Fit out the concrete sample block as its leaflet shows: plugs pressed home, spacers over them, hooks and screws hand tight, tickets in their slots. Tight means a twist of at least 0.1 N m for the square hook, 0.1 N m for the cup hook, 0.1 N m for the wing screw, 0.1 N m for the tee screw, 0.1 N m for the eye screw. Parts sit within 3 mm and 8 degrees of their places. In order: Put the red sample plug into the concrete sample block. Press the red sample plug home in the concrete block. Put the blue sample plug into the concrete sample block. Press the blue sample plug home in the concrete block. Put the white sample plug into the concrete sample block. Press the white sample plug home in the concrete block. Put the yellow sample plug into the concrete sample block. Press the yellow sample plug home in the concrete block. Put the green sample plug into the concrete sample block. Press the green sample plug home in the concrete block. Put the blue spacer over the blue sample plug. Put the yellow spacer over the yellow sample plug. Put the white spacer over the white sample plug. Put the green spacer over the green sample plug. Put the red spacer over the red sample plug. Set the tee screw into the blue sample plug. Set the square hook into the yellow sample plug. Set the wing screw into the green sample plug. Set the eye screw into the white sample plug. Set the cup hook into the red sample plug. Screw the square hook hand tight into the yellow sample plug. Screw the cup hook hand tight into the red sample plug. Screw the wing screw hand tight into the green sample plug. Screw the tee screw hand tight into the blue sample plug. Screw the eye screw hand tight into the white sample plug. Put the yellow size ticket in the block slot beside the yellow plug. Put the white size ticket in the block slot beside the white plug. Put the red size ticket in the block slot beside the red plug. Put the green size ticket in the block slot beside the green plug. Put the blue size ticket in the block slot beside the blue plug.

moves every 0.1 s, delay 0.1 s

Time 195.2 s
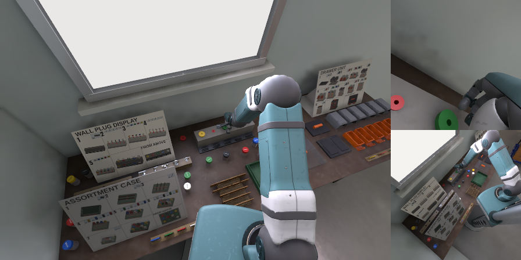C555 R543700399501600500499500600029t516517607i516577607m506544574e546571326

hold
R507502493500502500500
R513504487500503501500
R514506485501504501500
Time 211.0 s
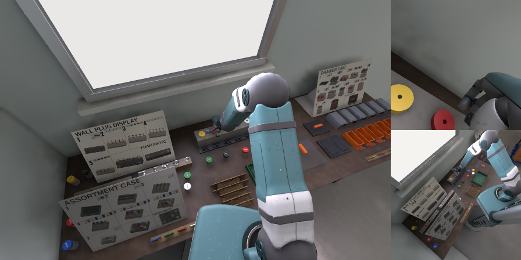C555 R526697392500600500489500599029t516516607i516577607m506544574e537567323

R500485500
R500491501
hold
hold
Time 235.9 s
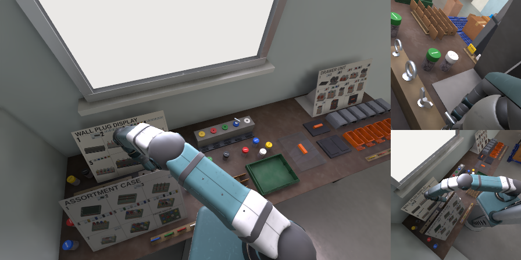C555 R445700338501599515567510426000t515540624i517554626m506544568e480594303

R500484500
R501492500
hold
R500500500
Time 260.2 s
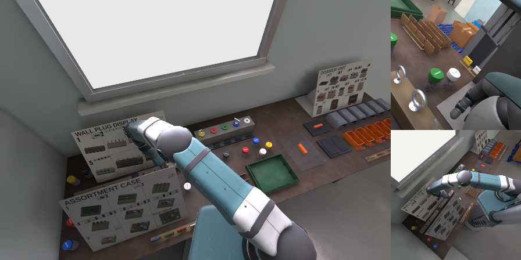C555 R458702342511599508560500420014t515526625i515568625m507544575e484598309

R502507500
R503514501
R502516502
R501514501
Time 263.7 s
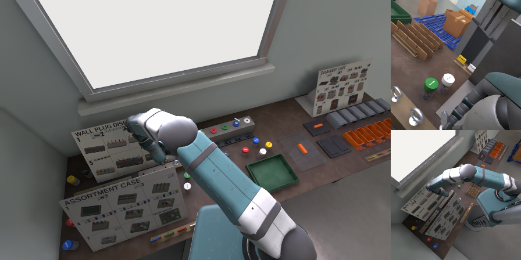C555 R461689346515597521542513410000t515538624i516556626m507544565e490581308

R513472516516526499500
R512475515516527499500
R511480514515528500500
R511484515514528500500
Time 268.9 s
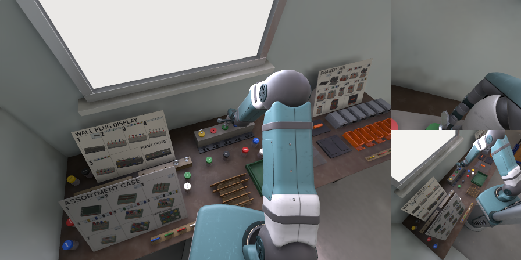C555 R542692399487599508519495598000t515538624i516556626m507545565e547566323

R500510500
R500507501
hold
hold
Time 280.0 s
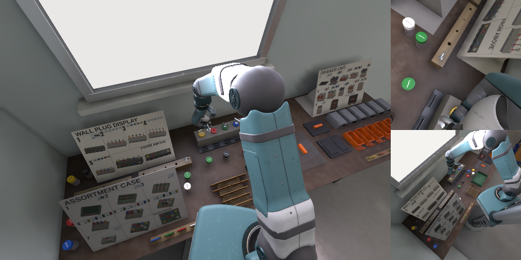C555 R516669379559581502419559504000t515540624i517551625m506545564e528556313

R527499523509529504500
R528498522509529505500
R530497523509529505500
R531496524509528505500
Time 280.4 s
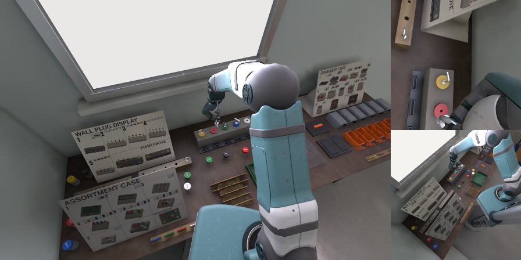C555 R528668388551585488427550547000t515540624i517551625m506545564e535556315

R532497522509528506500
R532498519509528506500
R533498519509528507500
R534498519509528507500
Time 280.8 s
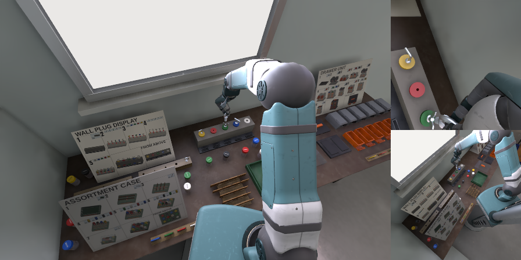C555 R541668397535591480451536579000t515540624i517551625m506545564e543556316

R536498518510528508500
R537499516510528508500
R538501515510527509500
R538503515511527509500
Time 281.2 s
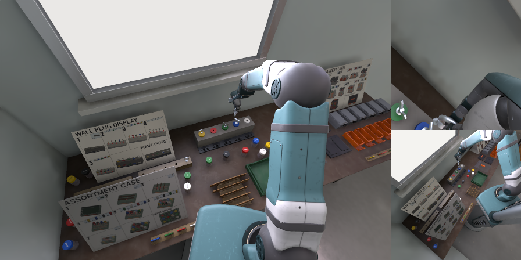C555 R556668405515597483486519597000t515540624i517551625m506545564e550557316

R538507514512527510500
R537511511512526510500
R536517508511524510500
R533522505510522509500
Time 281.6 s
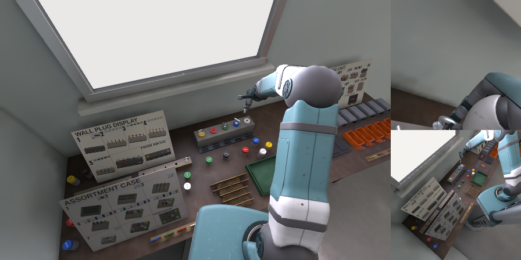C555 R571672411495600498524503597000t515540624i517551625m506545564e558561318

R521523502507513506500
R508520499503505502500
R502512498
R500504499
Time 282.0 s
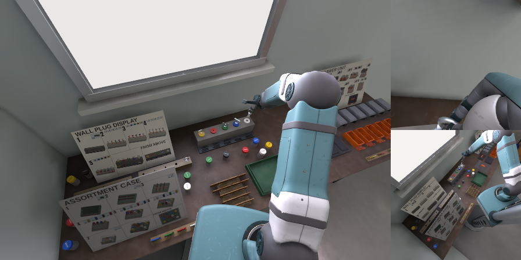C555 R576681411490599505536499593000t515540624i517551625m506545564e561565321

hold
hold
R500499500495498499500
R500499501490496499500
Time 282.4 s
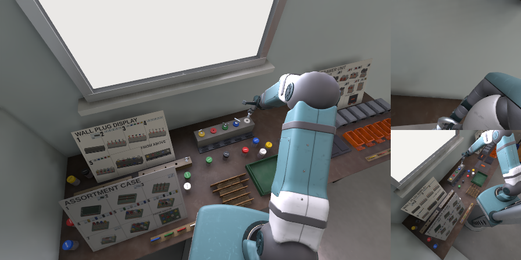C555 R576681411490600502535502594000t515540624i517551625m506545564e561566321

R500499502489496500500
R499499502491497500500
R499499501495498500500
R500499500
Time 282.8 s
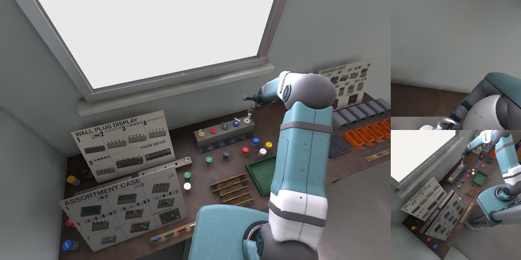C555 R576681411491599489530514594000t515540624i517551625m506545564e561568322

hold
hold
R500504498
R500508496
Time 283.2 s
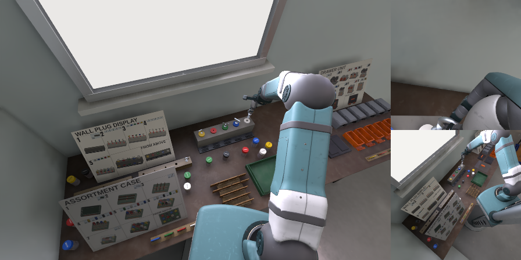C555 R576681411491599489530514594000t515540624i517551625m506545564e561568323

R500509496
R500508498
R500507500
R500506501
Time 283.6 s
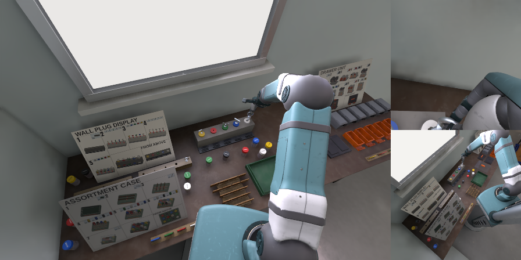C555 R576685410491599489530514594000t515540624i517551625m506545564e561570324

R499506502
R499505502
R499505502
R499505502
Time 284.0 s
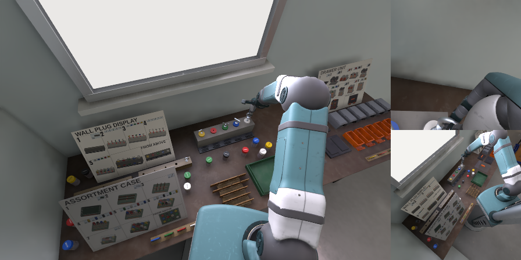C555 R575687411490599489530514594000t515540624i517551625m506545564e561572325

R500504501
hold
hold
hold
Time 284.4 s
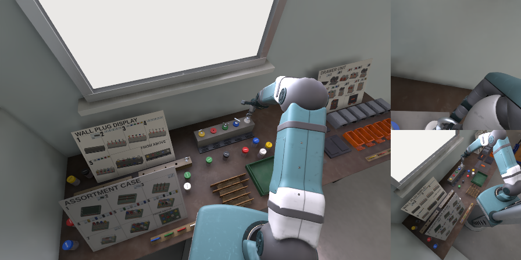C555 R575688411490599489530514594000t515540624i517551625m506545564e561573325

R500503500
R501508499
R501509499
R500508500
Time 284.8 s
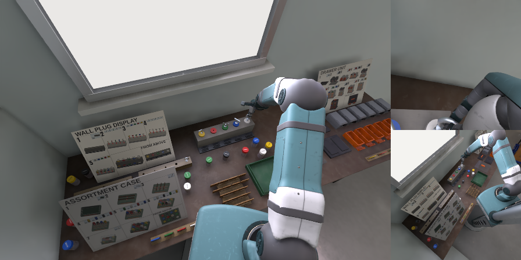C555 R576691411491599489530514594000t515540624i517551625m506545564e562574326

R500505500
hold
hold
Rt501505499i501495499
Rt500502500i500498500
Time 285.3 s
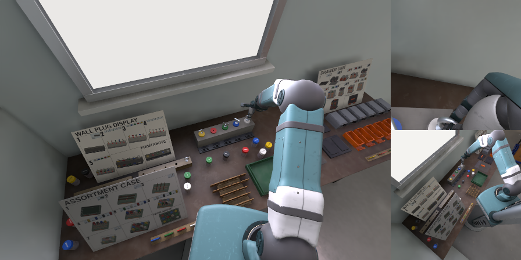C555 R576692411491599489530514594000t515540624i517551626m506545564e562575326

Rt500499500i500501500
Rt500497500i500503500
Rt500494500i499508500m500500501
Rt500488500i498515500m500499505
Rm500497505
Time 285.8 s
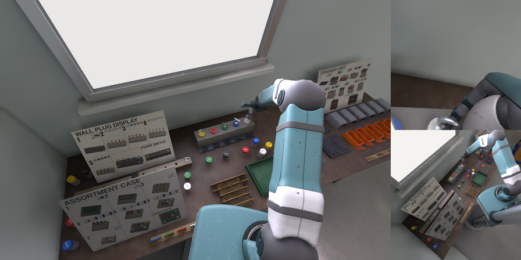C555 R576692411491599489530514594000t515535624i516556625m506545565e562575326

Ri499508500m500498504
Rm500499503
hold
Rm500500502
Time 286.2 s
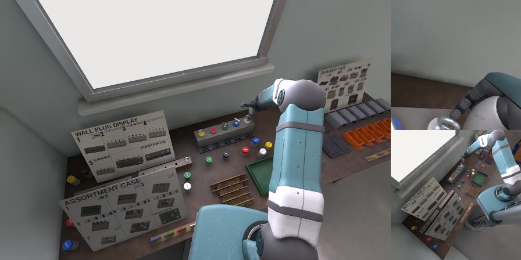C555 R576692411491599489530514594013t515526624i515567626m507542571e562575326

Rm500500502
R500498500m500501502
R500490500
R500481500499499499500
R494477497497493498500m500501501
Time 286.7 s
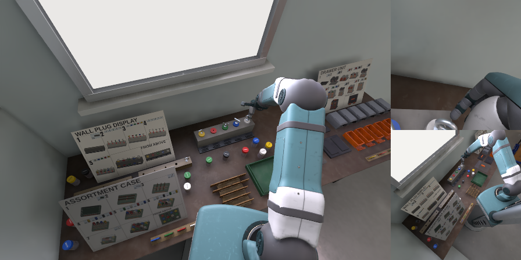C555 R576688411491599488529514595014t515526624i515567626m507543573e561573325

R485477493495487496500
R477484489492480494500
R472490487490475492500
R471494485489473492500
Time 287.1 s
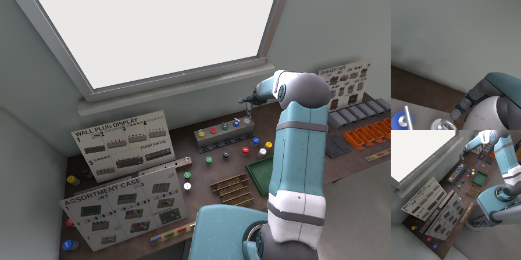C555 R567681406505597477504523597014t515526624i515567626m507543574e557567323

R472496485489473493500
R473497485490472493500
R474497485490472494500
R474496486491472494500
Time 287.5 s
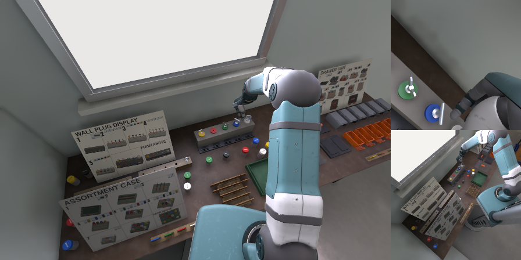C555 R557679399527591469468539586014t515526624i515567626m507543574e550565322

R473496486491472495500
R474496484491472496500
R475496483491472496500
R475496483491472497500
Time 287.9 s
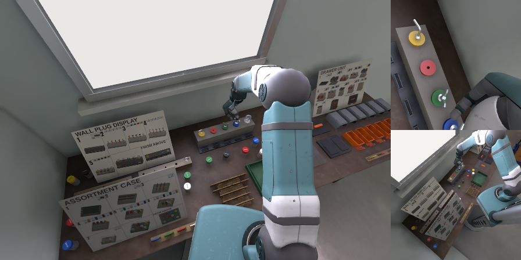C555 R546677393546585474439552560014t515526624i515567626m507543574e544564321

R474496484491471497500
R475497483491471498500
R476498483491472498500
R476499482491472499500
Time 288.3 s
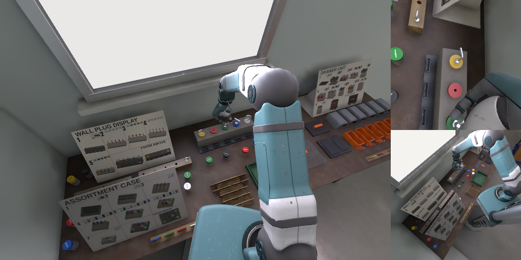C555 R536675386558580486423560521014t515526624i515567626m507543574e537563320

R476501482491471499500
R477503482491471500500
R478505483491472500500
R478505484490472500500
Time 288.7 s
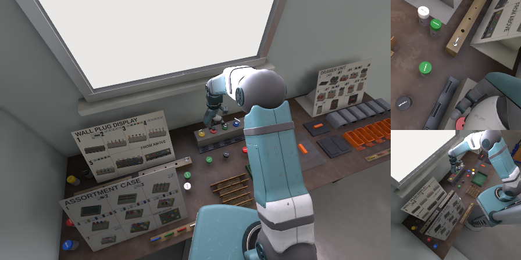C555 R525676379561579502423560478014t515526624i515567626m507543574e530563319

R477505484490472501500
R477505484490472502500
R477506483490472502500
R478507483490472503500
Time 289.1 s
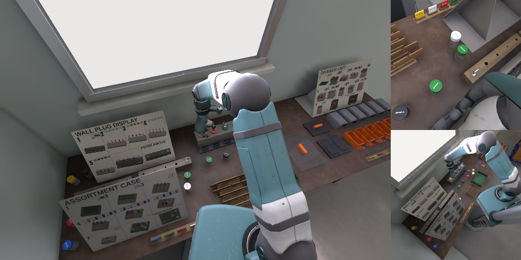C555 R514679372555582516440552439014t515526624i515567626m507543574e523566319

R480507483489472503500
R481508484489472503500
R481509485489473504500
R480509486488473504500
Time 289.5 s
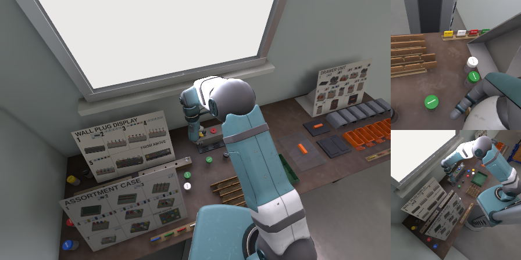C555 R505683365542588523470537412014t515526624i515567626m507543574e516569318

R479508486487473505500
R479509486487473505500
R478509485487473506500
R478508485486474506500
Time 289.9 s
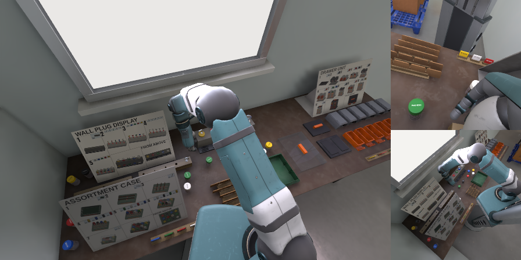C555 R494687359525595519507518402014t515526624i515567626m507543574e508574318

R478508485486475506500
R481513488487478506500
R486518491489483505500
R493520496494490503500
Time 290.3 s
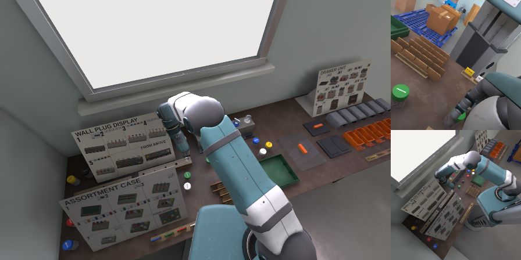C555 R485692353513599506538501408014t515526624i515567626m507543574e501583318

R498519499
R500511500500500500500
hold
R501500500
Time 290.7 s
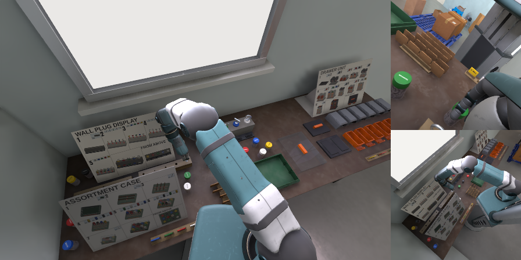C555 R484698352512599505541500409014t515526624i515567626m507543574e500587319

hold
R501501500
R502508499
R504516497
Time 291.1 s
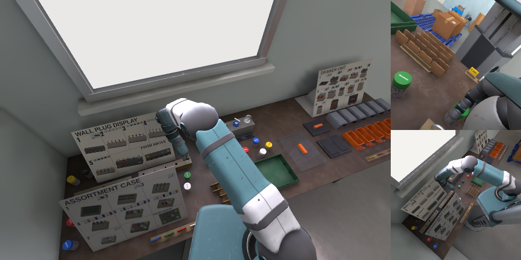C555 R485699352512599505541500409014t515526624i515567626m507543574e500588320

R504520498
R503521499
R502518499
R502514500
